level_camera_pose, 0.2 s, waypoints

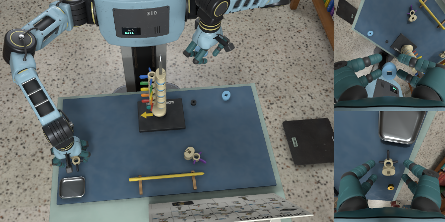R -304 1148 533, -3 99 11, -97 0 -25, 58, tips 19 -37 131, 19 37 131, -19 37 131, -19 -37 131. L 123 883 743, 1 100 1, -76 1 -66, 26, tips 19 22 108, 19 -20 108, -19 -23 108, -19 22 108. Base. Camera 1219, 1 85 53, 100 -1 0
R424787383497599511403500475058t500500500i500500500m500500500r500500500 L531721436501600501424501434026t500500500i500500500m500500500r500500500 B500500500

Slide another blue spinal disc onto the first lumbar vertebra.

Rt500499500i500501500 L516710433500600500432500427026m500502500r500498500
